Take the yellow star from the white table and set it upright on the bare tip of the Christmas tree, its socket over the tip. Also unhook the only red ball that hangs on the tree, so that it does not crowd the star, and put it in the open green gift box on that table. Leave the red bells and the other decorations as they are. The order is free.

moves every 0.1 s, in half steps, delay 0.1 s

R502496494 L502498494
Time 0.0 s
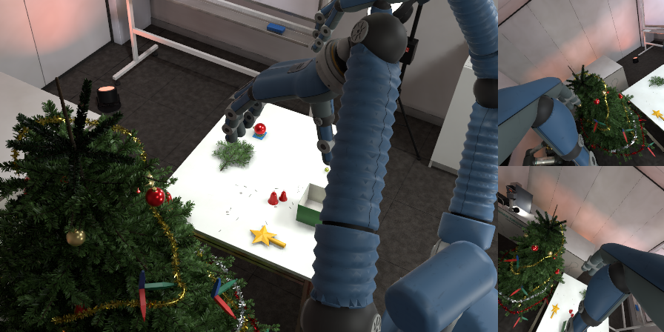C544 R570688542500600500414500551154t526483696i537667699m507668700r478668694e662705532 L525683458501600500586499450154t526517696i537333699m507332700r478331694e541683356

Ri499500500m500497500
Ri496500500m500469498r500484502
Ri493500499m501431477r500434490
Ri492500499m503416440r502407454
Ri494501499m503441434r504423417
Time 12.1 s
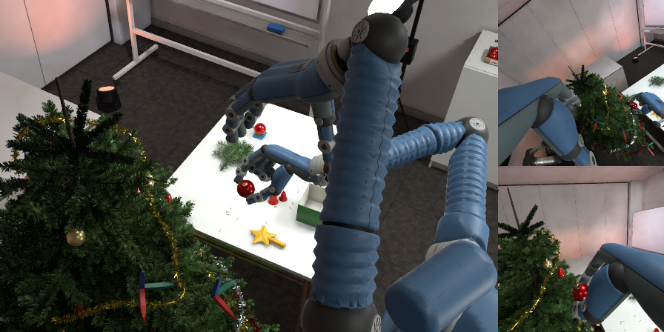C544 R512808546433573485450471582027t526539698i528612700m511571602r482568590e674771567 L525683458501600500586499450154t526517696i537333699m507332700r478331694e541682356

R567568590524468485500
R567566585524468485500
R567568580522470487500
R569566581522472487500
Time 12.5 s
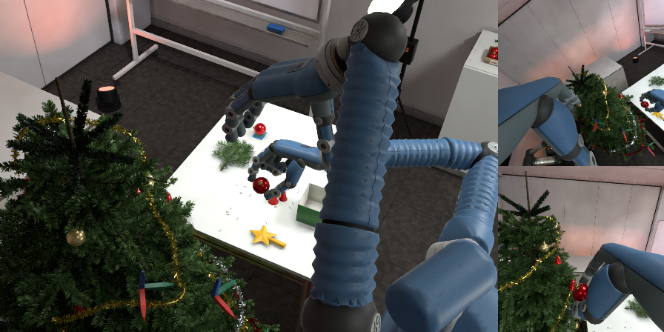C544 R524821561444581483432467565027t526539698i528612700m511571602r482568590e692790562 L525683458501600500586499450154t526517696i537333698m507332700r478331694e541682356

R568566583522474487500
R568568586522474487500
R567572585521472486500
R565574586521472486500
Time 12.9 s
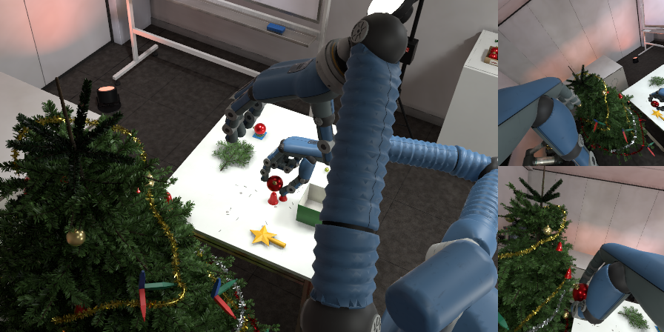C544 R536834576453587485419465547027t526539698i528612700m511571602r482568590e701800556 L525683458501600500586499450154t526517696i537333699m507332700r478331694e541682356

R567576585522472484500
R566580582522472484500
R567582577524472485500
R567582577522472484500
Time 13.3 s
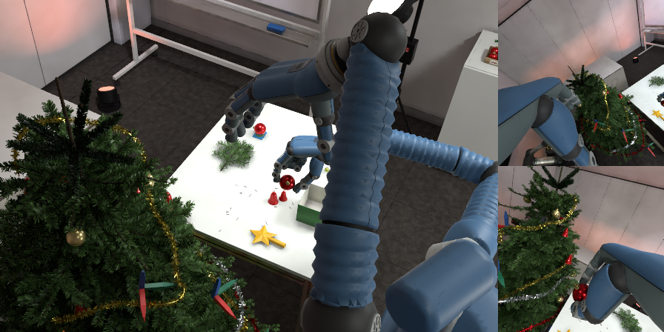C544 R548848591463592488409468528027t526539698i528612700m511571602r482568590e703803554 L525683458501600500586499450154t526517696i537333698m507332700r478331694e541682356

R567582575522472484500
R565582573522472484500
R563582569522472484500
R563586569522474484500
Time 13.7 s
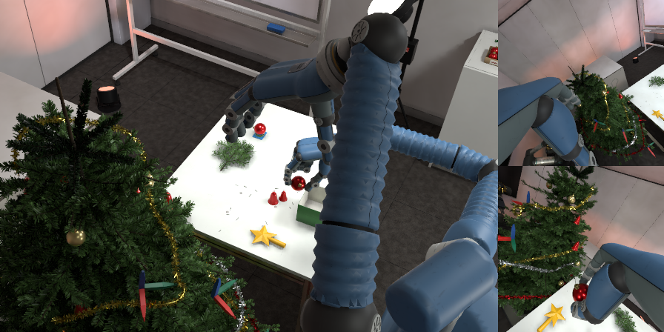C544 R560863604472596494404473507027t526539698i528612700m511571602r482568590e702803555 L525683458501600500586499450154t526517696i537333698m507332700r478331694e541682355

R566590569522474484500
R566592569522474484500
R569594569522472484500
R567592567522472484500
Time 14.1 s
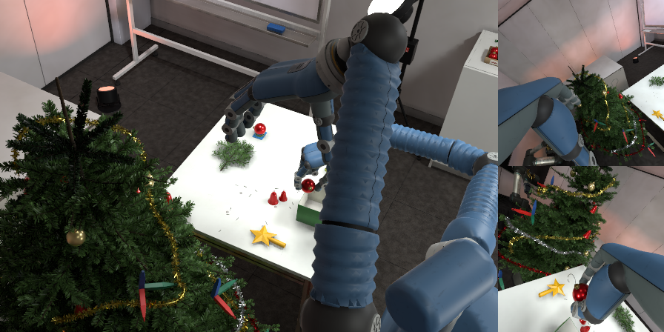C544 R571880617481598501403481488027t526539698i528612700m511571602r482568590e698799558 L525683458501600500586499450154t526517696i537333698m507332700r478331694e540682355

R565588566522474484500
R558578563521478486500
R548564556520482487500
R533544542514486491500
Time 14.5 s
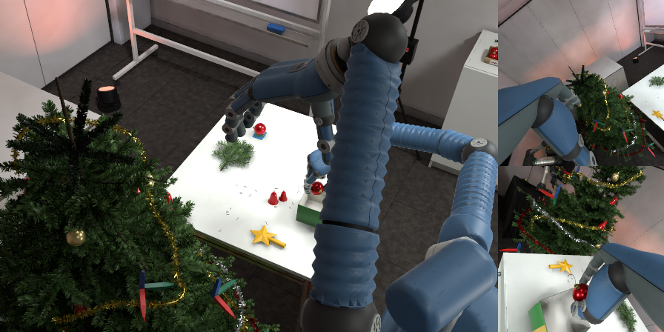C544 R583896630487599510405490471027t526539698i528612700m511571602r482568590e688790564 L525683458500600500586499450154t526517696i537333699m507332700r478331694e540682355

R520526527510490493500
R510508510
hold
hold
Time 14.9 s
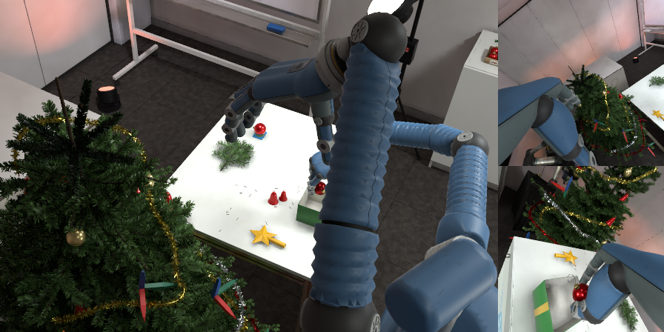C544 R586902635489598514407495465027t526539698i528612700m511571602r482568590e679786567 L525683458501600500586499450154t526517696i537333698m507332700r478331694e540682355

hold
R502492494501502498500
hold
hold
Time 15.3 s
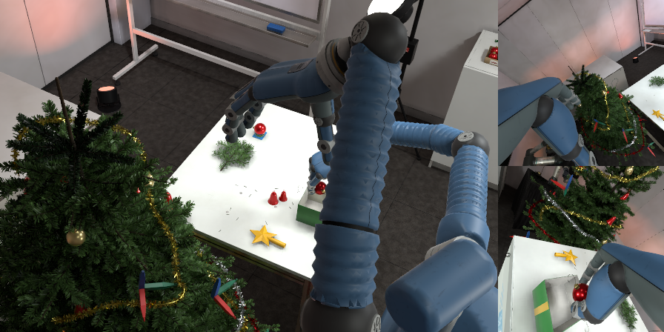C544 R586902635490598515406496466027t526539698i528612700m511571602r482568590e680786567 L525683458501600500586499450154t526517696i537333698m507332700r478331694e540682355

hold
hold
hold
R506492492
R506490492
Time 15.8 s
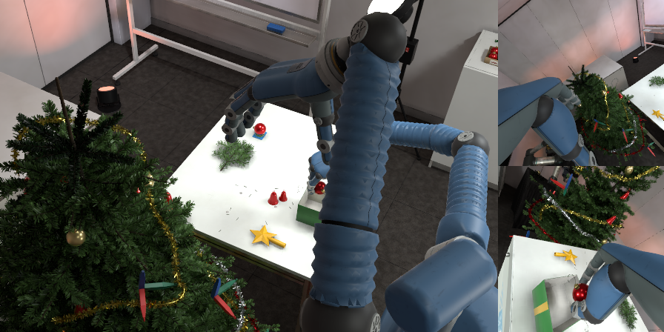C544 R586902636490598515406496466027t526539698i528612700m511571602r482568590e680786567 L525683458501600500586499450154t526517696i537333698m507332700r478331694e540682355

hold
hold
R503494492
hold
hold
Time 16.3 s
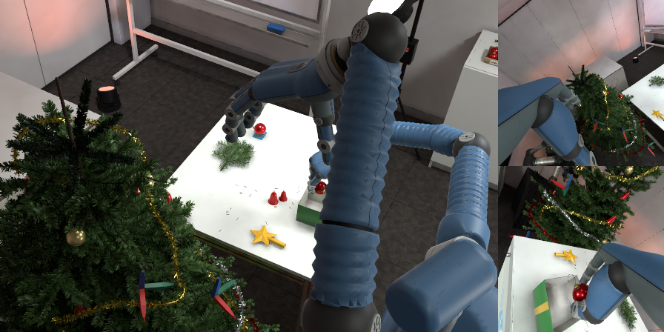C544 R586901635490598515406496466027t526539698i528612700m511571602r482568590e680786567 L525683458501600500586499450154t526517696i537333699m507332700r478331694e540682355

R503498492
R503506492
R503522492
R503536490
R502554491
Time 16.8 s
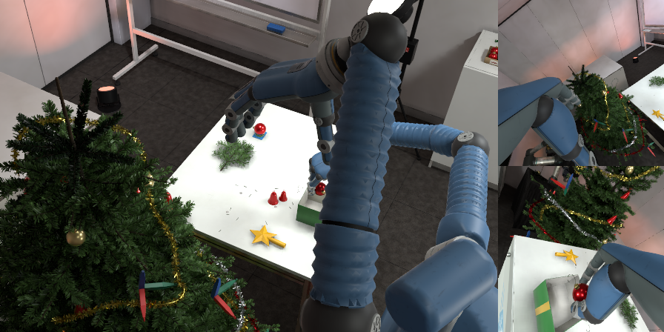C544 R586903635490598515406496466027t526539698i528612700m511571602r482568590e679786567 L525683458501600500586499450154t526517696i537333699m507332700r478331694e540682355

R500566493
R500574497502498501500
R501574496
R501566498
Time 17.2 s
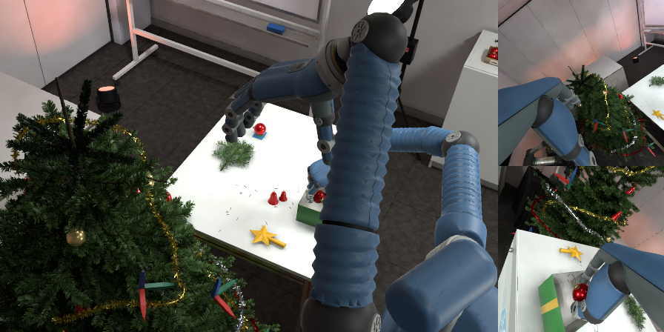C544 R586915635491599514406496465027t526539698i528612700m511571602r482568590e672787570 L525683458501600500586499450154t526517696i537333698m507332700r478331694e540682355

R501554498
R503540500
R502528497
R502518497
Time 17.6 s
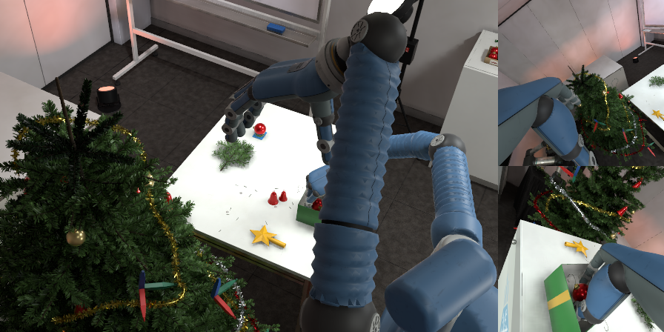C544 R586926635490599514407495465027t526539698i528612700m511571602r482568590e664792571 L525683458501600500586499450154t526517696i537333699m507332700r478331694e541682355

R501510496
Rt502512498m500501499r500501500
hold
R502496497
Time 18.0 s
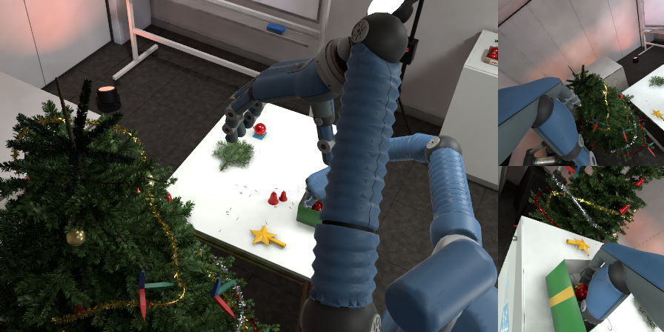C544 R586929635490598514406496465028t526539698i528612700m511572602r482568590e663794572 L525683458501600500586499450154t526517696i537333699m507332700r478331694e541682355

hold
hold
Rt502511498i501488498
Rt501505499i501494499
Rt500499500i501500500
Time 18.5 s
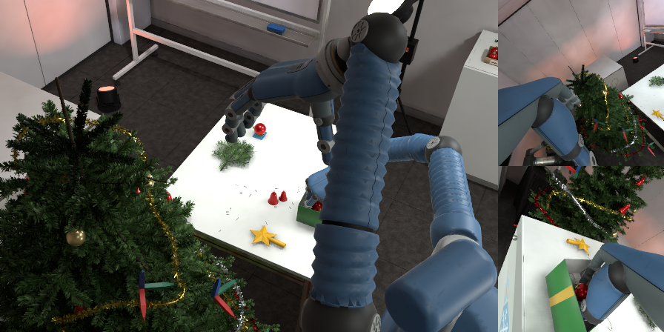C544 R586930636490598515406496465028t527539698i527612700m511572601r482569590e663794572 L525683458501600500586499450154t526517696i537333699m507332700r478331694e541682355

Rt500498500i500502500
Rt500497500i500503500
Rt500496500i499504500
Rt500496500
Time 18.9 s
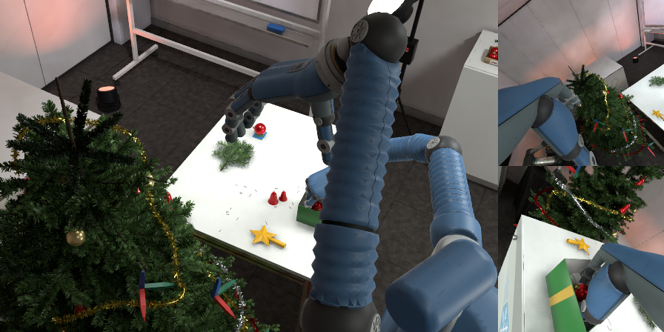C544 R586929636490598515406496465031t526537698i527614700m511572601r481569590e663794572 L525683458501600500586499450154t526517696i537333698m507332700r478331694e541682355

Rt501495500i500504500
Ri500504500
Rt501495500
Ri500503500
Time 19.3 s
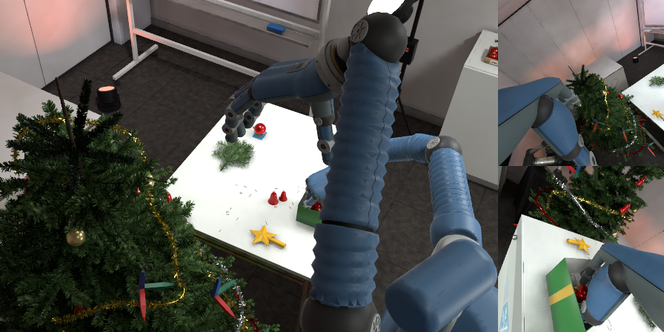C544 R586929636490598515407496465034t526535698i527617700m511572601r481569590e663794572 L525683458501600500586499450154t526517696i537333698m507332700r478331694e541682355

Ri500503500
hold
Rt502497500
hold
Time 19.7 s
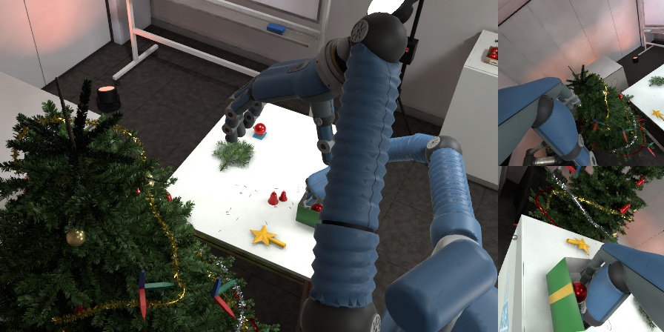C544 R586929636490598515406496465037t526533698i527618700m511572601r481569590e663794572 L525683458501600500586499450154t526517696i537333698m507332700r478331694e541682355

R502490494
R500484493
R502470491
R503454492
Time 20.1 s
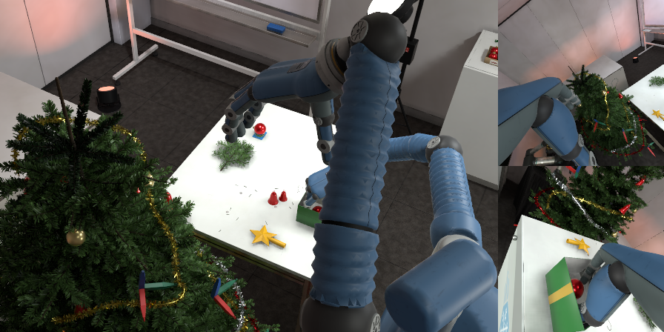C544 R586929636490598515407496465038t527532698i527619700m511572601r482569590e663794572 L525683458501600500586499450154t526517696i537333698m507332700r478331694e541682355

R504434491t499500501i500498500m500500501r500500501
R506416489t499501500m500499508r500497507e538480493
R505400486i500498500m500499509r500496510e548486486
R507388488m500500509r500496511e556492482
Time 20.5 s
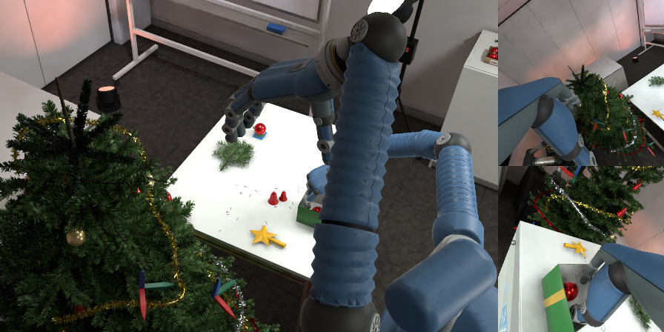C544 R586920635490598516406496465039t527531698i527619700m511572604r482568592e670789570 L525683458501600500586499450154t526517696i537333698m507332700r478331694e540682355

R507396490m500500509r500499508
R508418493m500498506r500500505
R506450495m500499506r500500503
R505474496
